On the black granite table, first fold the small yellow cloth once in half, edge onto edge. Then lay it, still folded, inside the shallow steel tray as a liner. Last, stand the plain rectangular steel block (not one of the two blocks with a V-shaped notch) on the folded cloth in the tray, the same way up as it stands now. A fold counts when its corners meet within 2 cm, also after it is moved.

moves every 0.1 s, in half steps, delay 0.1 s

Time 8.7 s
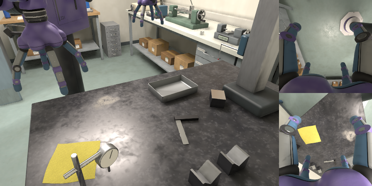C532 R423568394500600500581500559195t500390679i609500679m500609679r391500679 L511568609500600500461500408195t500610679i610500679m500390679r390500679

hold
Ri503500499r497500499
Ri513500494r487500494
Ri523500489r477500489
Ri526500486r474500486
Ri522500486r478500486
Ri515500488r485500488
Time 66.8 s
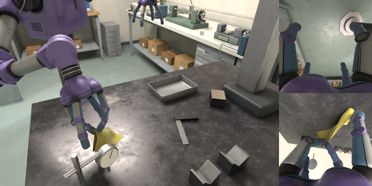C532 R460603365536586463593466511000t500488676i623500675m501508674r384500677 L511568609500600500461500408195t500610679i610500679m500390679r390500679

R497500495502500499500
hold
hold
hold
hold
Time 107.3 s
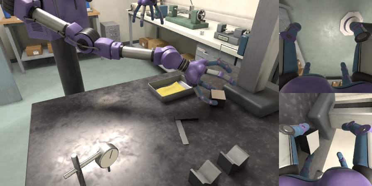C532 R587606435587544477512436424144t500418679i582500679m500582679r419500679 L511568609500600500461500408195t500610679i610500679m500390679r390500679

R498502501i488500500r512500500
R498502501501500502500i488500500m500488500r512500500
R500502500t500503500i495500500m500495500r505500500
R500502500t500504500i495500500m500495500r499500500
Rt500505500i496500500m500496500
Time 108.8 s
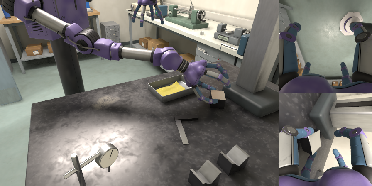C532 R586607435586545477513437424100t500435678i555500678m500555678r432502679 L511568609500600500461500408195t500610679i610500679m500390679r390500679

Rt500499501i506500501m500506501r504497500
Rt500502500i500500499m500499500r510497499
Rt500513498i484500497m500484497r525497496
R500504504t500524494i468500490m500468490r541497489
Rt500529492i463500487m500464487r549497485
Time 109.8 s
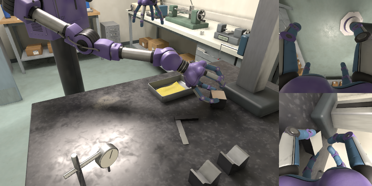C532 R586608436586545478513437423062t500443678i524500669m500525669r437512678 L511568608500600500461500408195t500610679i610500679m500390679r390500679

R491492496500498504500t500507499i519500506m500519506r517483497
R486494494501500506500t500506499i515500504m500515504r516488497
R479498490503500510500t500506499i511500503m500511503r514491498
R476500488502500513500t500510498i503500501m500503501r518492497
R472502485503504514500t500517496i492500498m500493498r526491494 L498500501
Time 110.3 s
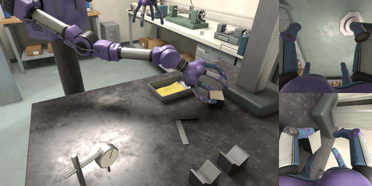C532 R584607434584549479516440422093t500436680i549500677m500549677r435504679 L511568609500600500461500408195t500610679i610500679m500390679r390500679

R470504486503506514500t500526493i480500493m500480493r535491490
R471504488501508515500t500533491i474500490m500474490r542490486
R472502490501510515500t500529492i484500493m500484493r539488487
R473500491502510513500t500522495i500500501m500500501r532485491
R474498493501510511500t500514497i514500507m500514507r523483495
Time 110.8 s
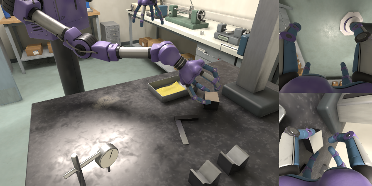C532 R578608432578558476517444419065t500441679i525500668m500525668r438510679 L511568609500600500460500408195t500610679i610500679m500390679r390500679

R477498494499510512500t500511498i519500508m500519508r518483497
R479498495499510512500t500509498i517500505m500517505r514485497 L500498500
R480500497501508511500t500508499i513500503m500513503r512488498
R483502497t500507499i509500502m500509502r510490498
R488502499499502507500t500509498i504500500m500504500r512490497
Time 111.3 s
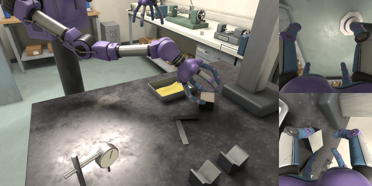C532 R573608430572563471513446417091t500437680i548500677m500548677r437506680 L511568609500600500461500408195t500610679i610500679m500390679r390500679

R491504500t500516497i495500499m500495499r519489496
Rt500521495i486500495m500485495r527488493
Rt500528492i476500491m500476491r538488488
Rt500525493i485500494m500485494r534487490
R492502497500502504500t500519496i498500500m500499500r528485493
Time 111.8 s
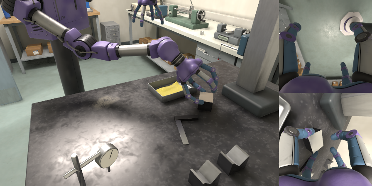C532 R572608430571564471514446417073t500439679i533500671m500533672r437508679 L511568609500600500461500408195t500610679i610500679m500390679r390500679

R489500497501502506500t500513497i512500505m500512505r521484495
R487500496502504508500t500510498i516500506m500516506r517485497
R482502496501506511500t500509499i514500505m500514505r513487498
R476502497502508513500t500508499i511500503m500511503r511489498
R470504498503510514500t500510499i504500501m500504501r514488498
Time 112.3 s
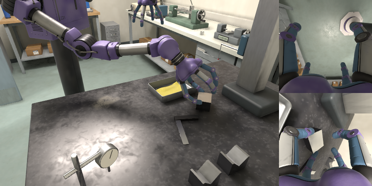C532 R570608430567567469513448415089t500437679i546500677m500546677r437507679 L511568609500600500461500408195t500610679i610500679m500390679r390500679

R464506496503512514500t500515497i495500498m500495498r520487495
R461508495504514516500t500522495i486500495m500486495r527486493
R461508495504516516500i485500495m500485495r529486492
R461508495506518515500t500521495i492500497m500491497r527485492
R459508494506520515500t500516496i502500501m500502501r522484494
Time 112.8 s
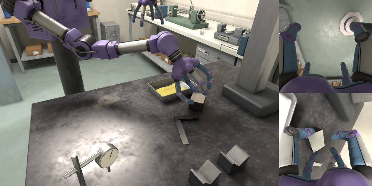C532 R563609428557574465506453412078t500438679i536500673m500536673r439508679 L511568609500600500460500408195t500610679i610500679m500390679r390500679

R459506494506520515500t500512497i510500503m500510503r516484496
R459506494505520513500t500510498i513500504m500513504r512486497
R456508493505520513500t500509498i512500503m500512503r510488498
R456508493505520513500t500511499i506500502m500506502r511487498
R455508491505520513500t500516497i496500499m500496499r517485496
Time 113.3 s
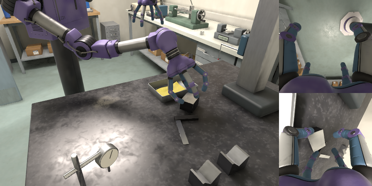C532 R553609427545580460492459409092t500436679i548500677m500548677r439508679 L511568609500600500461500408195t500610679i610500679m500390679r390500679

R453508491504520512500t500525494i484500495m500484495r526484493
R449510488504520512500t500531492i476500491m500476491r534492489
R445512485503520510500t500531492i483500493m500483493r526492491
R443510480503522510500t500525494i497500499m500497499r517489494
R438506476502520508500t500517497i511500505m500512505r508485498 L498500501
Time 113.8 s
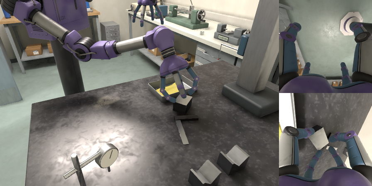C532 R542610425533584457477462410069t500439679i528500669m500527669r453517676 L511568609500600500460500408195t500610679i610500679m500390679r390500679

R437504474502514508500t500512498i517500507m500517507r502483500
R442504469501510506500t500505499i516500505m500516505r490494503
R451504471500506504500t500498501i519500505m500519505r483498505
R457506473498504505500m500514503
R464510478r491500502
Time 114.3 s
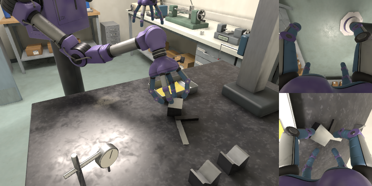C532 R529610419527585456470464412093t500438679i551500678m500551678r449500678 L511568609500600500461500408195t500610679i610500679m500390679r390500679

Rt500508499
Rt500511499
Rt500512499
R500500500500500500500t500512499
Rt500512498
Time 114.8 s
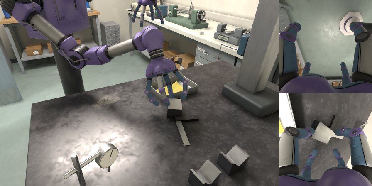C532 R526610418526586456469464412098t500439680i556500679m500556679r443500679 L511568609500600500460500408195t500610679i610500679m500390679r390500679

Rt500511498
hold
hold
hold
R495498496497496504500t500501499i504500500m500504500r497500500
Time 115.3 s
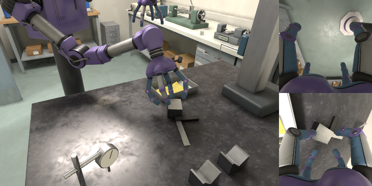C532 R527609418527586457469465412090t500447678i556500679m500556679r443500679 L511568609500600500460500408195t500610679i610500679m500390679r390500679

R495490496498490505500t500497500
R499484498499482507500t500496500r497500500
R502480499500476509500t500494501
R504486498499472512500t500494501
R504492498499468512500
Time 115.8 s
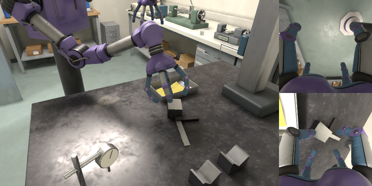C532 R527605418529587460485463408097t500443679i560500679m500560679r440500679 L511568609500600500461500408195t500610679i610500679m500390679r390500679

R504498500500464513500
R506498499500464513500
R507498496499464512500
R505498497501464511500
R504500498502466513500
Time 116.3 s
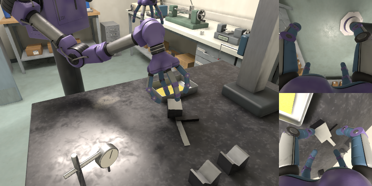C532 R529604417530590469520462410100t500440679i560500679m500560679r440500679 L511568609500600500461500408195t500610679i610500679m500390679r390500679

R504500500500466513500
R504500498499464512500
R504502498501464511500
R504502498501466511500
R504502500500466513500
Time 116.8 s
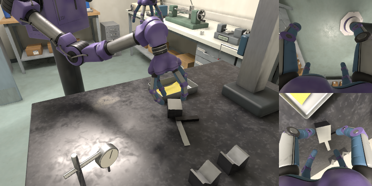C532 R530605418528594479553467422100t500440679i560500679m500560679r440500679 L511568609500600500461500408195t500610679i610500679m500390679r390500679

R504500498500464513500
R505500497499464512500
R504502498499464512500
R504502500501464511500
R504500498501466511500
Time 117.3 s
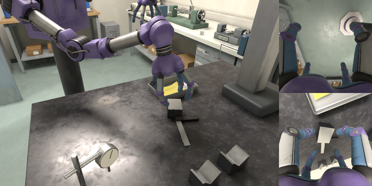C532 R531605418523597487579474445100t500440679i560500679m500560679r440500679 L511568609500600500461500408195t500610679i610500679m500390679r390500679

R504502500499466512500
R504502500500464513500
R506500499500466513500
R505500497499468512500
R504500500500472509500
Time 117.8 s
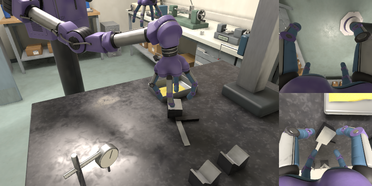C532 R532606417514599494595485474100t500440679i560500679m500560679r440500679 L511568609500600500461500408195t500610679i610500679m500390679r390500679

R503500501499476507500
R502500499498482505500
R500500500499490503500
hold
hold
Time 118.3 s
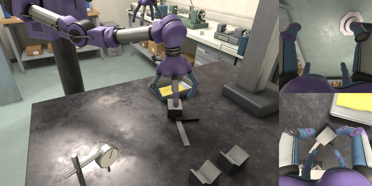C532 R532606418510599495599490491100t500440679i560500679m500560679r440500679 L511568609500600500461500408195t500610679i610500679m500390679r390500679

R503514501
R503528501502502499500
R502538504
R501540502
R501538502
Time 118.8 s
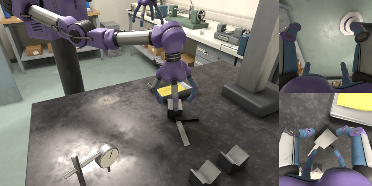C532 R532612418510599496599489490100t500440679i560500679m500560679r440500679 L511568609500600500461500408195t500610679i610500679m500390679r390500679

R502530499
R500522500
R500514500
R500510500
hold
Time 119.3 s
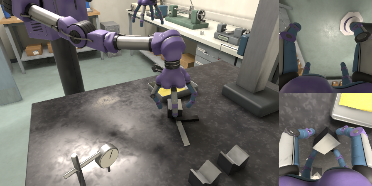C532 R532619418510599496599489490100t500440679i560500679m500560679r440500679 L511568609500600500461500408195t500610679i610500679m500390679r390500679

hold
hold
Rt500512500i488500500m500488500r512500500
R500498500
Rt500513500i487500500m500488500r512500500
Rt500513500i487500500m500488500r512500500
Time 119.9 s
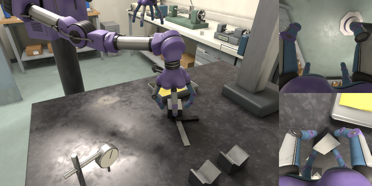C532 R532618418510599496599489490080t500451679i550500679m500550679r450500679 L511568609500600500461500408195t500610679i610500679m500390679r390500679

Rt500513500i499500500m500488500r512500500
Rt500513500m500488500r500500499
Rt500513500m500487500r499500499
Rt500505497i487500496m500493497r512500496
Rt500516491i470500489m500476488r531500489
